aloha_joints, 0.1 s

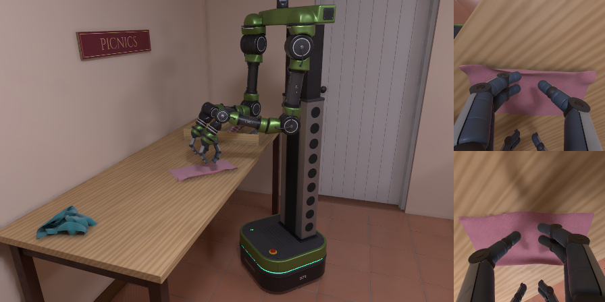R joints -22 0 106 -14 -67 -159, 504 -74 86, 2 0 -100, -100 -5 -2, 27, tips 0 -23 145, 12 21 147, -12 22 147. L joints -23 0 106 -15 -66 -158, 504 74 85, 2 0 -100, 100 -3 2, 27, tips 0 23 145, 12 -21 147, -12 -21 146. Torso joints 708. Base. Camera 1087 1612 726, -38 -86 -34, -91 41 -3
[-0.395, -0.008, 1.842, -0.261, -1.159, -2.759, 0.21, 0.000, 0.023, 0.145, 0.012, -0.021, 0.147, -0.012, -0.021, 0.146, -0.391, -0.005, 1.842, -0.246, -1.161, -2.778, 0.21, 0.000, -0.023, 0.145, 0.012, 0.021, 0.147, -0.012, 0.022, 0.147, 0.708, 0.000, 0.000, 0.000]

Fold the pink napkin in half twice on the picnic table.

[-0.392, 0.029, 1.785, -0.243, -1.151, -2.775, 0.22, 0.000, 0.023, 0.145, 0.012, -0.022, 0.146, -0.012, -0.022, 0.146, -0.393, 0.032, 1.783, -0.235, -1.152, -2.786, 0.22, 0.000, -0.023, 0.145, 0.012, 0.021, 0.147, -0.012, 0.022, 0.146, 0.708, 0.000, 0.000, 0.001]
